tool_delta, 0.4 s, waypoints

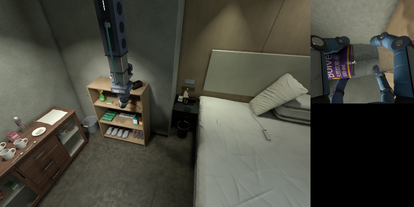R -603 901 1840, -42 0 91, -64 71 -30, 65, tips 0 -42 145, 36 -5 145, -2 39 145, -42 6 145. Base. Camera 1529, 0 60 80, 100 0 0

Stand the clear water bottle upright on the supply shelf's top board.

R506506500500500500485t499521493i469525484m522467483r531475487 B500500500
